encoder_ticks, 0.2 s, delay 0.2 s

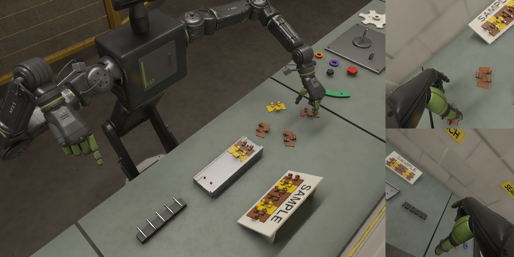R joints 35 83 26 121 96 -114 30, 296 -403 402, 0 0 -100, 100 0 0, 72, tips 15 -12 123, 15 106 124, 6 44 75, -10 40 66, -21 39 60. L joints 85 80 -101 94 88 -38 6, 494 433 89, -1 -7 -100, -99 16 0, 57, tips 15 3 125, 15 -95 126, 6 -44 74, -10 -40 66, -22 -38 60. Torso joints 462. Base. Camera 873 -555 1066, -49 45 -75, 70 72 -3
2441,2994,2346,3420,3145,752,2392,72,15,-12,123,15,106,124,6,44,75,-10,40,66,-21,39,60,3020,2956,903,3114,3053,1619,2122,57,15,3,125,15,-95,126,6,-44,74,-10,-40,66,-22,-38,60,462,0,0,2048

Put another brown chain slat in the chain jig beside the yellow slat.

2441,2994,2347,3420,3145,752,2392,72,15,-12,123,16,106,124,6,44,75,-10,41,66,-21,39,60,3008,2981,911,3168,2683,1486,2702,50,15,-5,125,15,-88,126,6,-43,74,-10,-40,67,-21,-39,59,462,0,0,2048
